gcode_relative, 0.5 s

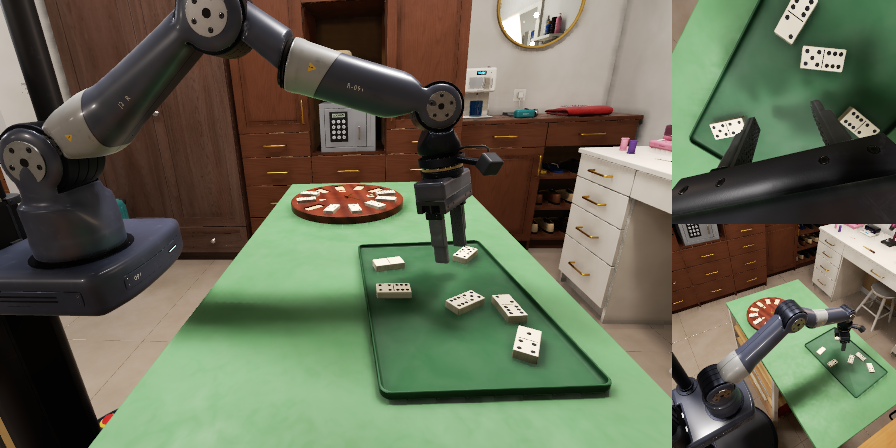R 721 -12 64, 15 -9 -98, -56 -83 -1, 64. Base. Camera 583 -564 316, -9 93 -35, 100 8 -4

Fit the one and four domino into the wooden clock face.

G91 G1 X36.8 Y-113.4 Z-4.9 A-1.8 B-2.8 C4.6 S64.2
